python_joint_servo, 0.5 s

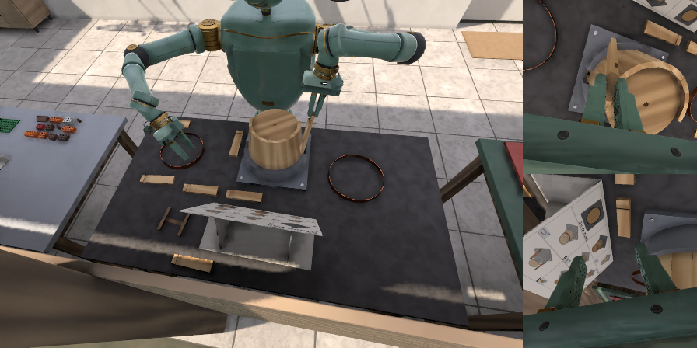R joints 106 54 -92 91 131 -70 130, 595 -217 233, 27 54 -80, -93 -8 -37, 56. L joints 126 53 -85 115 -114 112 34, 470 209 350, 29 -13 -95, 9 -98 17, 11. Torso joints 267. Base. Camera 1078 182 943, -51 -14 -85, -17 98 -6
right.servo_j([1.853, 0.949, -1.604, 1.592, 2.285, -1.224, 2.277])
right.gripper.move(0.056)
left.servo_j([2.195, 0.933, -1.483, 2.010, -1.981, 1.952, 0.599])
left.gripper.move(0.011)
torso.move(0.267)
base.move(0.000, 0.000, 0.000)

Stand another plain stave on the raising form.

right.servo_j([1.786, 0.979, -1.664, 1.408, 2.250, -1.365, 2.164])
left.servo_j([2.179, 0.928, -1.563, 2.178, -1.991, 2.082, 0.839])
left.gripper.move(0.000)
